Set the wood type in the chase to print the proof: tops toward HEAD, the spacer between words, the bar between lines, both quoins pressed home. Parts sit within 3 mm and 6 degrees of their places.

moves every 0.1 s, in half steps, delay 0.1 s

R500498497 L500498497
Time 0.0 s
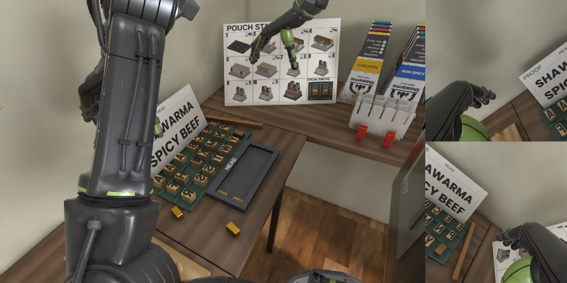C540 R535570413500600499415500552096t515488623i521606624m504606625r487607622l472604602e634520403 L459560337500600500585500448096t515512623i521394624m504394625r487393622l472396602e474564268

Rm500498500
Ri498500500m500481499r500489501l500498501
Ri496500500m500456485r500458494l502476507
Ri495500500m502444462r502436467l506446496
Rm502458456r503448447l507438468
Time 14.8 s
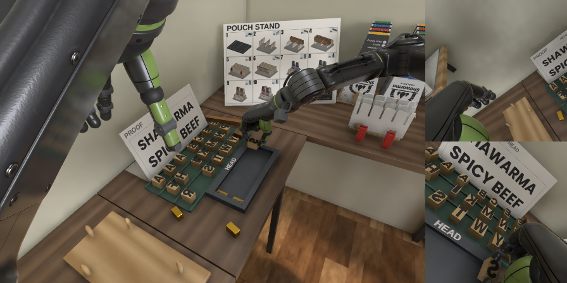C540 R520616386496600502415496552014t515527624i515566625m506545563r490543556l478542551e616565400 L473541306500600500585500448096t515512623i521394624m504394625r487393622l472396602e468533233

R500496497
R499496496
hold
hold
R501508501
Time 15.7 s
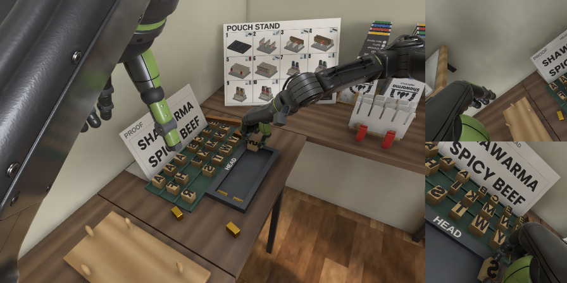C540 R521620387496600502415496552014t515527624i515566625m506545563r490543556l478542551e616566399 L473541306500600500585500448096t515512623i521394624m504394625r487393622l472396602e468533233

R500504503
hold
hold
Rt501512497i502488497
Rt500504499i500496499
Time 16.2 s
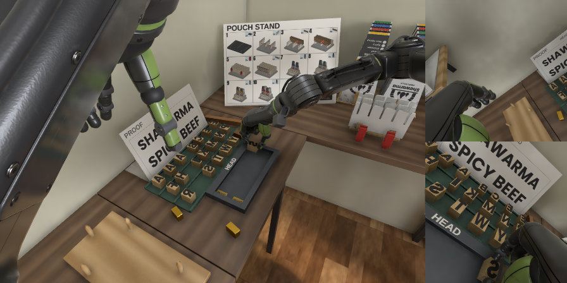C540 R520621388496600502415496552014t515527624i515566625m506545563r490543556l478542551e616567399 L473541306500600500585500448096t515512623i521394624m504394625r487393622l472396602e468533233

Rt500499500i500501500
Rt500497500i500503500
Rt500495500i500505500
Rt500494500i500507500m500499505r500500503l501498503
Ri500505500m500498507r500499504l500499503
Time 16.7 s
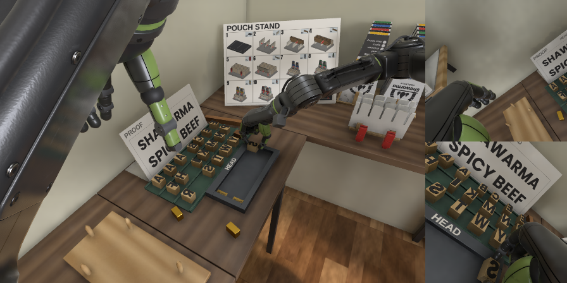C540 R520621388496600502415496552019t515524624i515570625m506545563r490543556l478542551e616567399 L473541306500600500585500448096t515512623i521394624m504394625r487393622l472396602e468533233

Rm500498507r500498507l501498506
R501496499m500500506r500500504l500499503
R501482499m500500505r500500504l501498504
R499468499r500500502l501499503
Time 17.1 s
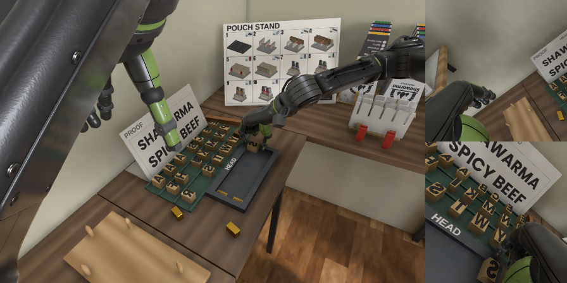C540 R520621388496600502415496552024t515519624i515575625m506543571r490541562l478540556e617567399 L473541306500600500585500448096t515512623i521394624m504394625r487393622l472396602e468533233

R486468493r500500502
R470476484r500500502
R444482467500498500500l500500501
R425482454e408524499
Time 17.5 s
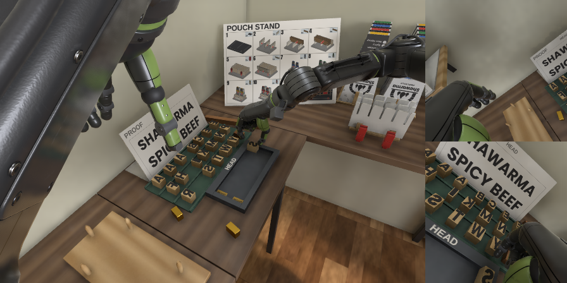C540 R517615387496600502415496552025t515519624i515575625m506543574r490541564l479539559e613567400 L473541306500600500585500448096t515512623i521394624m504394625r487393622l472396602e468533233

R415484449500496500500r500499501e397520492
R412486449
R412492449
R412498449501498501500
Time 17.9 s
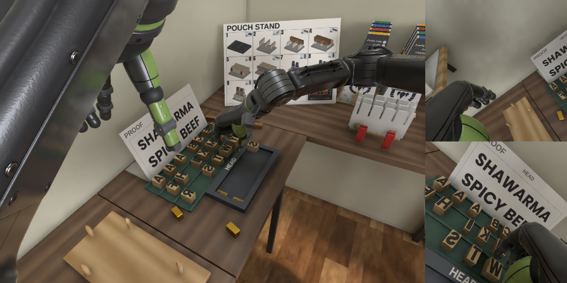C540 R497612375497600501413496550025t515519624i515575625m506543574r490540566l479539559e586573396 L473541306500600500585500448096t515512623i521394624m504394625r487393622l472396602e468533233

R417502451501496501500
R418504452
R423508458501498501500e423504461
R431512462501498501500e436502463
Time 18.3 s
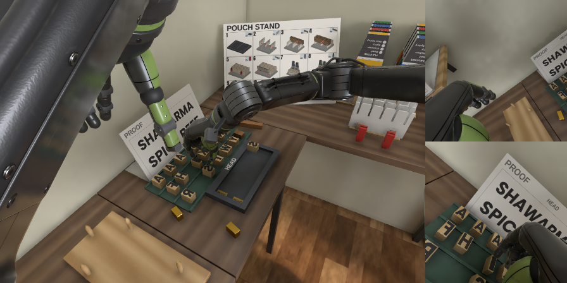C540 R480613366496600502413496548025t515519624i515575625m506543574r490540566l479539559e571575390 L473541306500600500585500448096t515512623i521394624m504394625r487393622l472396602e468533233

R454516472500498503500
R473518481
R489510494
R499502499500498500500
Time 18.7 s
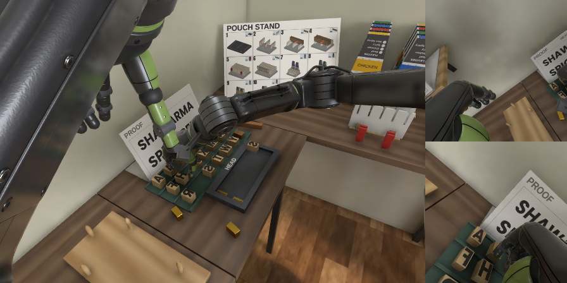C540 R469617360496600502412496547025t515519624i515575625m506543574r490540566l479539559e561576384 L472541306500600500585500448096t515512623i521394624m504394625r487393622l472396602e468533233

R503498500
hold
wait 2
R503498500
R504498502
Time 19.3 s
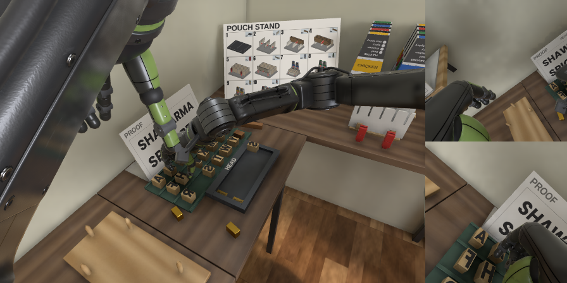C540 R469617359496600502412496546025t515519624i515575625m506543574r490540566l479539559e561576383 L473541306500600500585500448096t515512623i521394624m504394625r487393622l472396602e468533233

hold
hold
hold
R500508500t500502500i500499500
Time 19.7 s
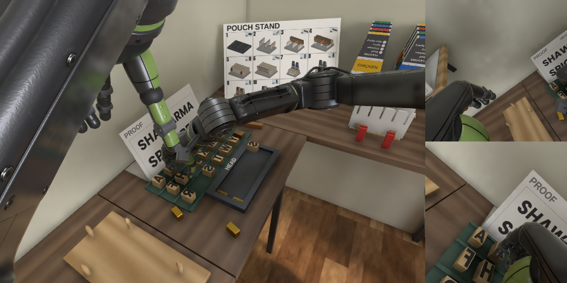C540 R469617360496600502412496547025t515519624i515575625m506543574r490540566l479539559e561577384 L473541306500600500585500448096t515512623i521394624m504394625r487393622l472396602e468533233

R500518500t501507499i501493499m500500499r500500499l500501499
R501520501t500502500i500499500m500501500r501500500l501500500
R503514500t500508499i501493499m500500499r500500499l500500499
R503508500t500500501i500500501m500500501r500500501l500500501
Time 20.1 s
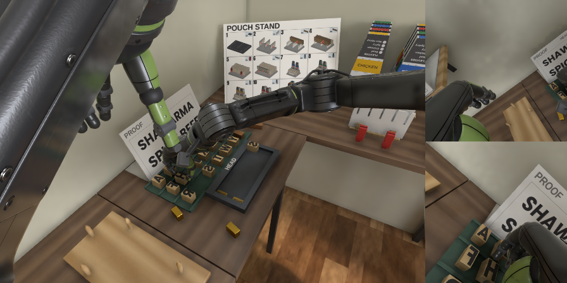C540 R469621360496600502412496546019t515523624i515572625m506544573r490540565l479539559e562578383 L473541306500600500585500448096t515512623i521394624m504394625r487393622l472396602e468533233

Rt501507499i501493499m500500499r500500499l500500499
Rt500499500i500501500m500500501r500500501l500500501
Rt500505499i500495499m500500499r500500498l501500499
Rt500507499i500494499m500500497r500500497l501500497
Rt501513497i501488497l501501497
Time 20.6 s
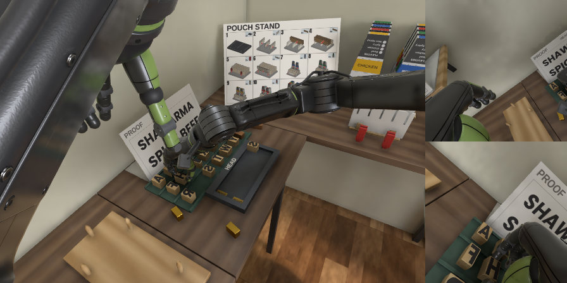C540 R469622360496600502412496547015t515526624i516568624m506543573r490540565l479539559e562579383 L473541306500600500585500448096t515512623i521394624m504394625r487393622l472396602e468533233

R503494500t501514497i502486497m500500497r500500497
R503480500t501515496i502485496m500500497r500500497l500500498
R503464500m500500497l500500498
R505458503t501515496i502485496m500500497r500500497l500500498
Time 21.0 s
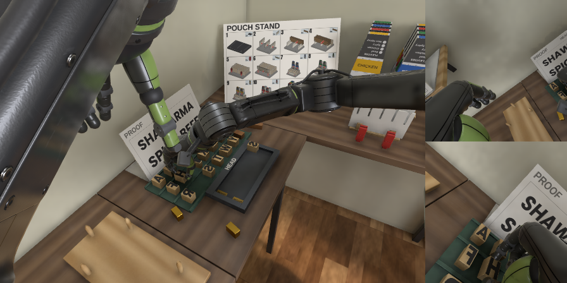C540 R469619360496600502412496547013t515528624i516567625m507543569r490540561l479540555e562578383 L473541306500600500585500448096t515512623i521394624m504394625r487393622l472396602e468533233

R514462507m500500497r500501497l500501498
R535472515500502500500m500500497l500501498
R558482523500504500500e546492531
R579488532m500501498r499501498l500501498e568490541
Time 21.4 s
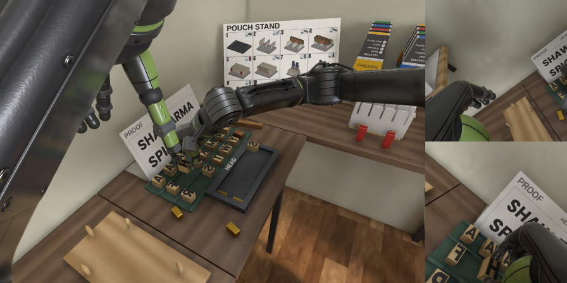C540 R474612363496600502412495547013t515527624i516567625m507544565r490541558l479541553e564575386 L472541306500600500585500448096t515512623i521394624m504394625r487393622l472396602e468533233

R594492537500502500500
R602494540
R601498542499504499500m500501499r500502499
R597504540
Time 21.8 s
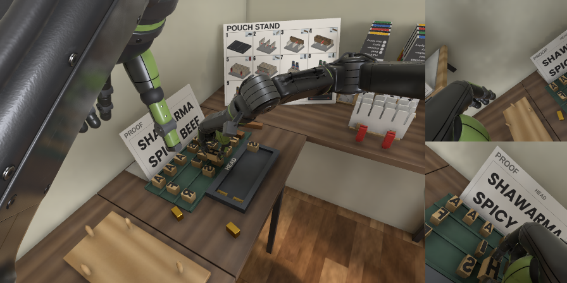C540 R494611371495600502413495549013t515527624i516567625m507545564r490542556l478541551e582574395 L473541306500600500585500448096t515512623i521394624m504394625r487393622l472396602e468533233

R592510541500502500500
R581512535500502500500
R566512527
R543516515500502500500
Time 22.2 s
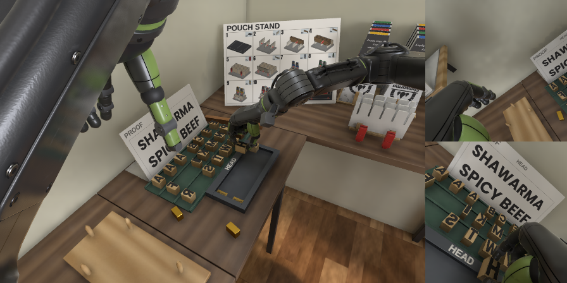C540 R513613380495600502414495551014t515527624i516567625m507545563r490543556l478541551e605570399 L473541306500600500585500448096t515512623i521394624m504394625r487393622l472396602e468533233

R522518507
R510512502500502497500
Re500494503
R500498497500500500500
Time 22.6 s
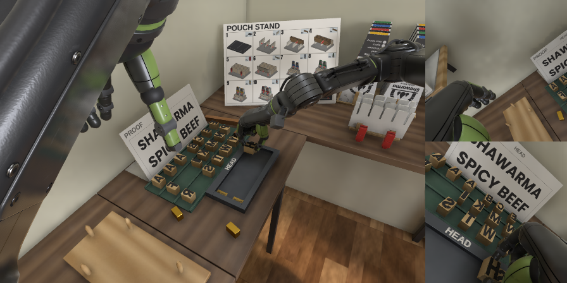C540 R517617382496600502415496552014t515527624i516567625m507545563r490543556l478541551e611568400 L473541306500600500585500448096t515512623i521394624m504394625r487393622l472396602e468533233

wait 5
R500498497
hold
R500498497
hold
Rt502516496
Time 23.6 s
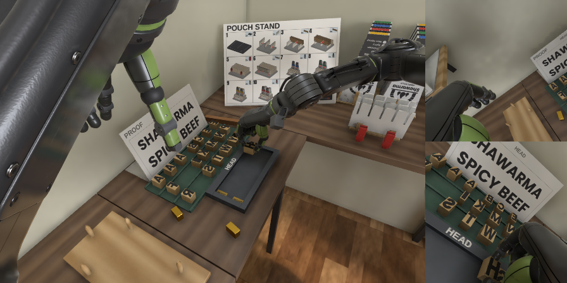C540 R517617381496600502415496552014t515527624i516567625m507545563r490543556l478541551e611568400 L473541306500600500585500448096t515512623i521394624m504394625r487393622l472396602e468533233

R501502499500502500500
R503510503500504500500
R504516504
R502516506501502501500
R502512506
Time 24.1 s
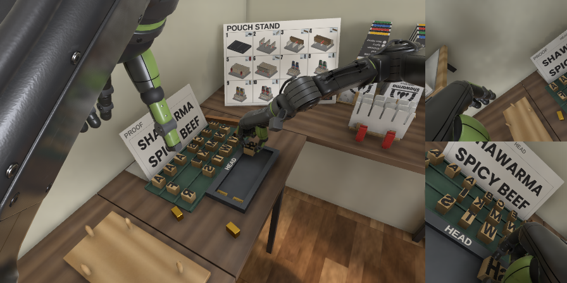C540 R518619382496600502415496553013t515528624i516567625m507545563r490543556l478541551e612569399 L473541306500600500585500448096t515512623i521394624m504394625r487393622l472396602e468533233

R501506504
R500502500
hold
hold
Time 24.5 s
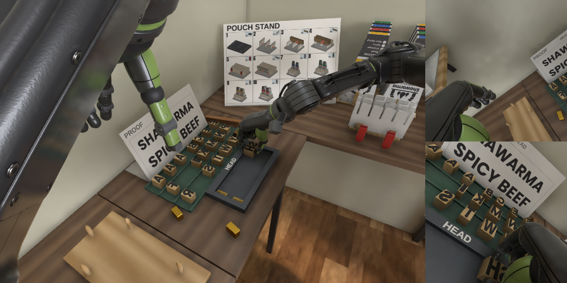C540 R518621383495600502416495554013t515528624i516567625m507545563r490543556l478541551e612569399 L473541306500600500585500448096t515512623i521394624m504394625r487393622l472396602e468533233

Rt502512497i501489497
Rt500504499i500496499
Rt500499500i500501500
Rt500497500i500503500
Rt500495500i500505500
Rt500493500i500507500m500499505r500498504l500500503
Ri500504500m500498507r500499503l500499503
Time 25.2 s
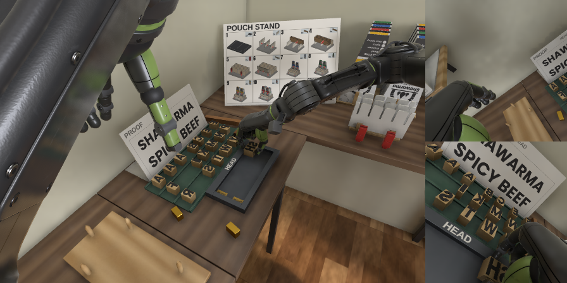C540 R518621383495600502416495554018t515524624i516570625m507545563r490543556l478541551e612569399 L473541306500600500585500448096t515512623i521394624m504394625r487393622l472396602e468533233

Ri499502500m500498507r500498507l501498506
R501494499m500500506r500500504l500499504
R501480499m500500504r500500504l500500503
R499464499m500500503r500500502l500500502
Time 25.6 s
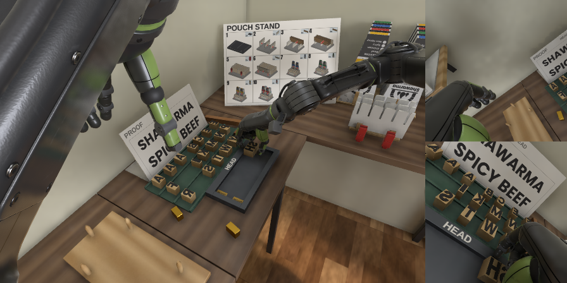C540 R518621383496600502416495554025t515519624i515575625m507543572r490541562l478540557e612569399 L473541306500600500585500448096t515512623i521394624m504394625r487393622l472396602e468533233

R485464495r500500502
R465474488m500500501
R437480483r500500502l501500501
R415482479r500499501
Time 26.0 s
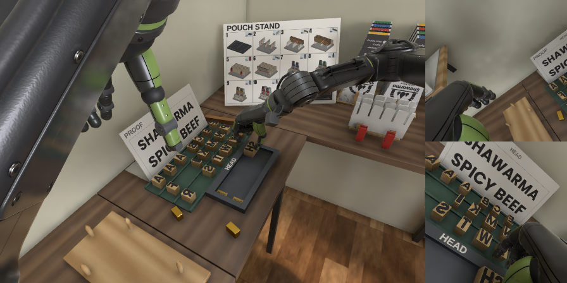C540 R514615382495600502416495554025t515519624i515575625m507543574r490541564l478540558e608569400 L473541306500600500585500448096t515512623i521394624m504394625r487393622l472396602e468533233

R405484474500498500500r500499501
R403486471e398508481
R403492471l500499501
R404498473
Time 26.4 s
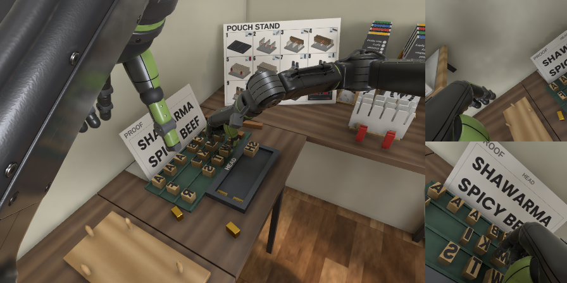C540 R494612377496600502415496553025t515519624i515575625m507543574r490541566l479540559e587573397 L473541306500600500585500448096t515512623i521394624m504394625r487393622l472396602e468533233

R404504476
R405506477501498501500
R411510475
R422514475
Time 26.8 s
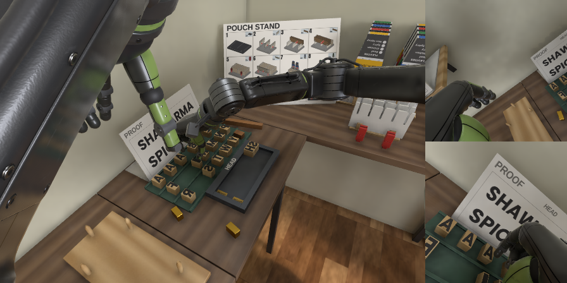C540 R473613372496600502415496552025t515519624i515575625m507543574r490540566l479539560e567574388 L473541306500600500585500448096t515512623i521394624m504394625r487393622l472396602e468533233

R447516483
R469514492
R487510498
hold
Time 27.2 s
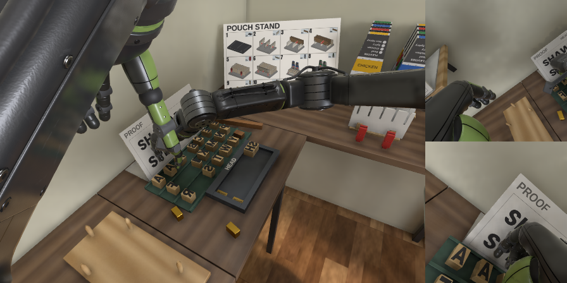C540 R459616368496600502415496552025t515519624i515575625m507543574r490540566l479539560e556575380 L472541306500600500585500448096t515512623i521394624m504394625r487393622l472396602e468533233

hold
hold
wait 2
R503498500
hold
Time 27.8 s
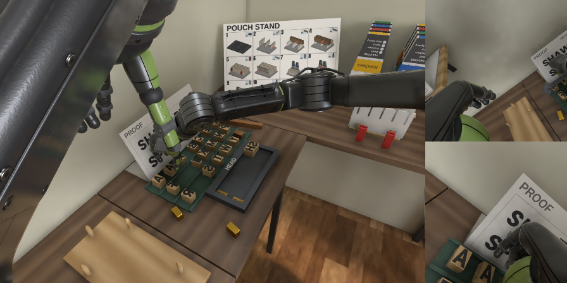C540 R459617368495600502415495552025t515519624i515575625m507543574r490540566l479539560e556575380 L473541306500600500585500448096t515512623i521394624m504394625r487393622l472396602e468533233

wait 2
R504508502t500502500i500499500
R504516502t500507499i501494499m500500499r500500499l500501499e501502501
R503518500t500502500i500499500m499500500r500500501
R501514501t501508499i501493499m500500499r500500499l500501499
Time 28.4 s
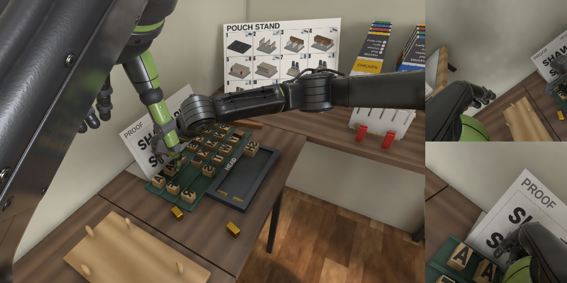C540 R459620368496600502415495552020t515522624i515572624m506543573r490540565l479539559e556576380 L473541306500600500585500448096t515512623i521394624m504394625r487393622l472396602e468533233

Rt500500501i500500501m500500501r500500501l501500500
R501500499t501507499i501493499m500500499r500500498l501500499
Rt499500500i500501500m500500501r500500501l500499501
Rt499497501i499502501
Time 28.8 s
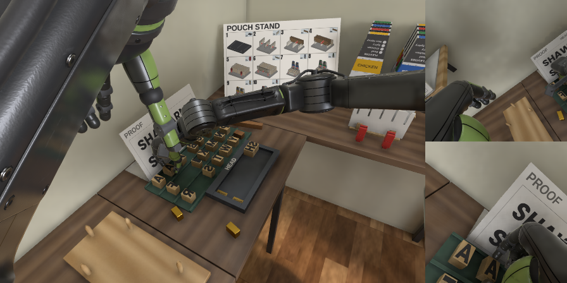C540 R459621368495600502415495552016t516525624i516570625m506543574r490540566l479539559e556576380 L473541306500600500585500448096t515512623i521394624m504394625r487393622l472396602e468533233

Ri499503501r500500501
Rt500499501
Rt500506500i500495500
hold
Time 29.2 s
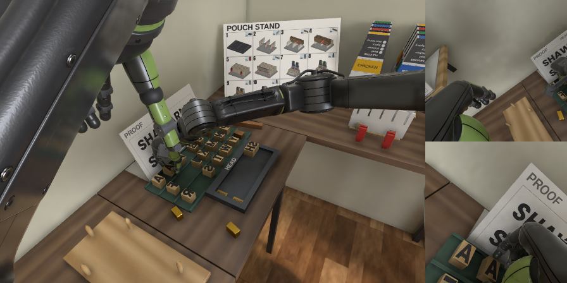C540 R459621368495600502415495552019t515523625i515572626m506543574r490540566l478539560e556576380 L473541306500600500585500448096t515512623i521394624m504394625r487393622l472396602e468533233

Ri500494500
Rt500504499i500496499
Rt501510497i501490497m500500498r500500498l501501498
Rt501517495i502484495m500500497r500500497
R503486500t502518495i503483495m500500497l501501497
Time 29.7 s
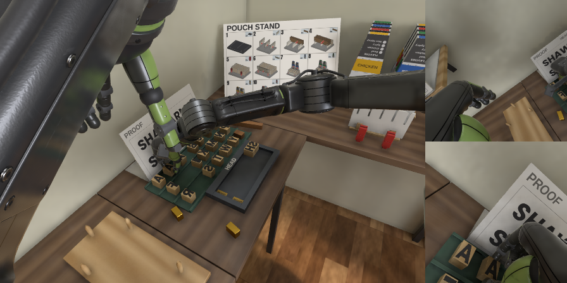C540 R459621368495600502415495552013t515527624i515568625m506543573r490540565l479539559e556576380 L473541306500600500585500448096t515512623i521394624m504394625r487393622l472396602e468533233

R503468500m500500497r500500497l501500497
R507456502m500500497r500500497
R510456502m500500497r500500497l500500498
R525466504m500500497r500500497l500500498
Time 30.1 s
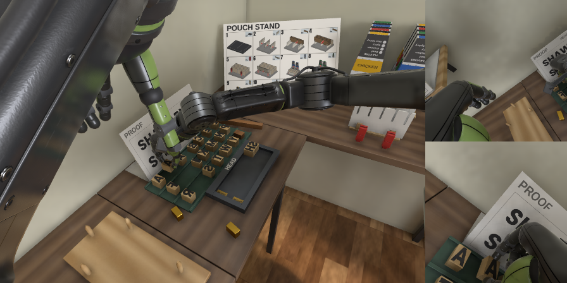C540 R460616368495600502415495552012t515528624i516568625m506543570r490540562l479540556e556574381 L473541306500600500585500448096t515512623i521394624m504394625r487393622l472396602e468533233

R545476506
R567484510m500500497r500501497l500501498
R583490509e564498539
R589492510
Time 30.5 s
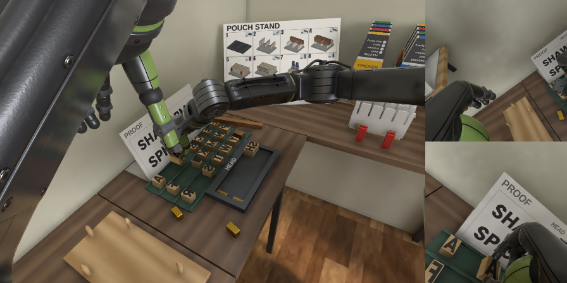C540 R471610370495600502415495552012t515528624i516568625m506543566r490541558l479540553e567573389 L473541306500600500585500448096t515512623i521394624m504394625r487393622l472396602e468533233

R588492512m500501498r499501498l500501498
R588496512
R590500511
R593504511m500501499r500502499
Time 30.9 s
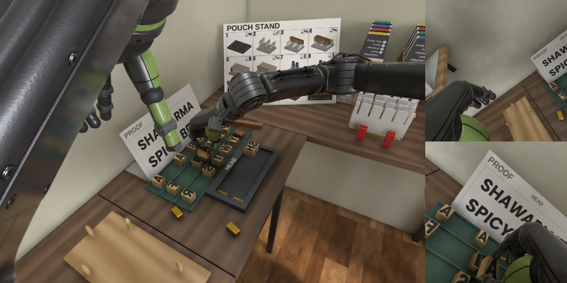C540 R488609373495600502415494552013t515528624i516568625m506544564r490542557l478541551e580573394 L473541306500600500585500448096t515512623i521394624m504394625r487393622l472396602e468533233

R593506511
R585510508
R570514507
R549518504
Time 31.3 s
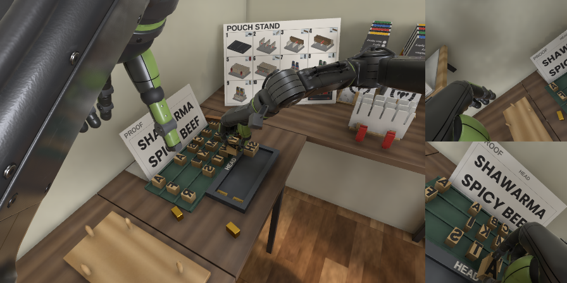C540 R509612376495600502415494552013t515528624i516568625m506545563r490543556l478541551e602571399 L473541306500600500585500448096t515512623i521394624m504394625r487393622l472396602e468533233

R528522502e528492502
R513516499499498499500
R504506499
R501500499
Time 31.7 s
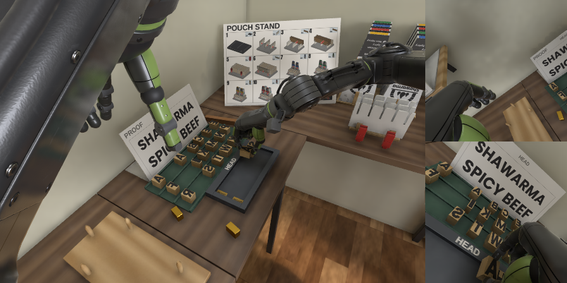C540 R514615376495600502415495552013t515528624i516568625m506545563r490543556l478541551e606570399 L473541306500600500585500448096t515512623i521394624m504394625r487393622l472396602e468533233

hold
hold
R503504500501504499500t503517495i501484495
R505516503501508499500
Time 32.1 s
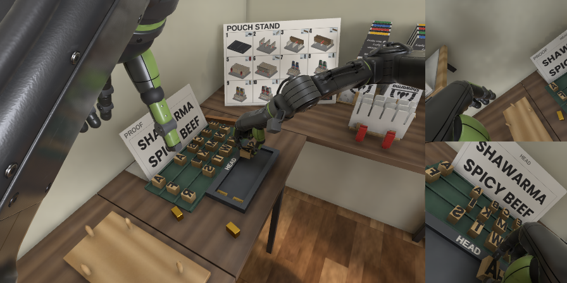C540 R515616377496600502415496552013t515528624i516568625m506545563r490543556l478541551e607570399 L473541306500600500585500448096t515512623i521394624m504394625r487393622l472396602e468533233

R505522506501508501500
R501518507
R501510504500502500500
R501506501
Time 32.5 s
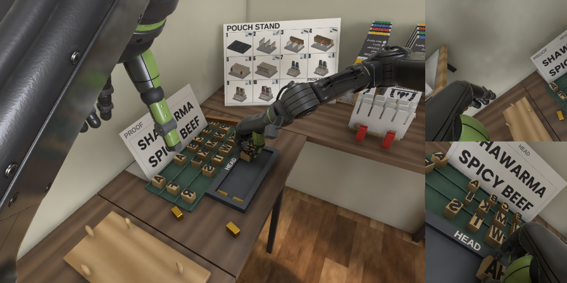C540 R515620378496600503417495556013t516528624i515567625m506545563r490543556l478541551e607572399 L473541306500600500585500448096t515512623i521394624m504394625r487393622l472396602e468533233

R501502501
R500500500
hold
hold
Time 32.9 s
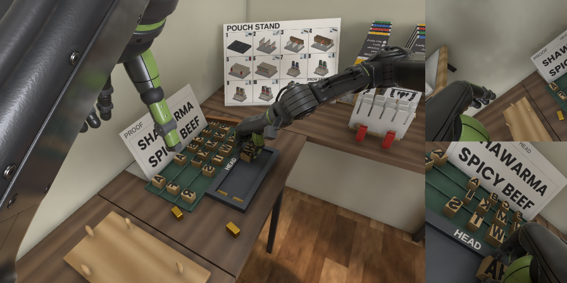C540 R515621379496600502417495556013t516528624i515567625m506545563r490543556l478541551e607572399 L473541306500600500585500448096t515512623i521394624m504394625r487393622l472396602e468533233

Rt500512497i502489498
Rt500504499i501497499
Rt500499500i500501500
Rt500496500i499503500
Rt500494500i499505500m500500501
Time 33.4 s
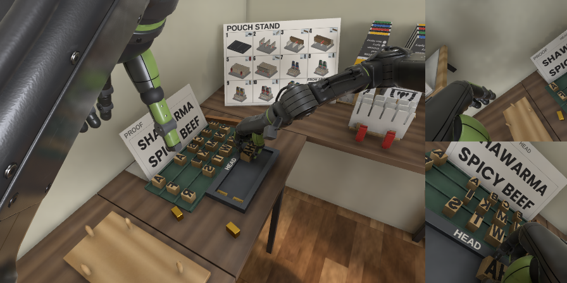C540 R515621379496600502417495556016t516526625i515569625m506545563r490543556l478541551e607572399 L473541306500600500585500448096t515512623i521394624m504394625r487393622l472396602e468533233

Rt500491500i500508500m500499505r500499502l501498503
Rt499494500i500504500m500498507r500498506l500498505
Rt499497500m500498508r500498504l500499504
R501494499i500499500m500500506r500498506l500499502
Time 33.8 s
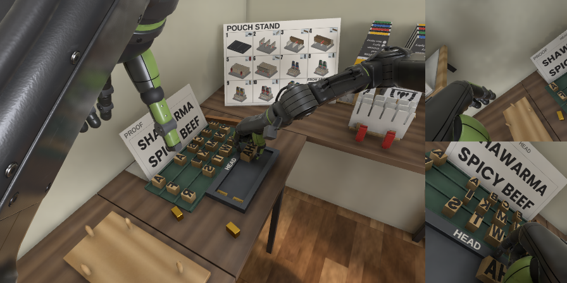C540 R515621379496600502417495556026t516518625i515575625m506543568r490541560l478539554e607572399 L473541306500600500585500448096t515512623i521394624m504394625r487393622l472396602e468533233

R503480497r500499505l500500502
R500466497m500501502
R490468504l501500502
R477476510500498500500m500500501r500500501l501500502
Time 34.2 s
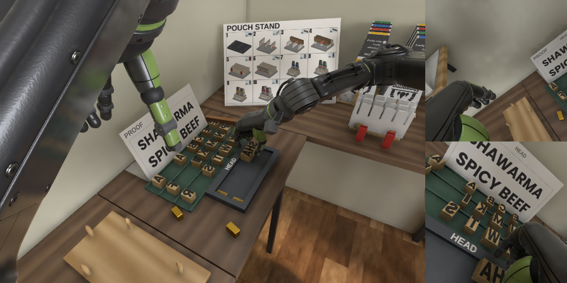C540 R514616379496600502417495556026t515518625i515575625m507544573r490540565l478539557e606570399 L473541306500600500585500448096t515512623i521394624m504394625r487393622l472396602e468533233

R461484516500496500500r500500501
R450490522500496500500l500500502
R448496522500496500500
R456504520
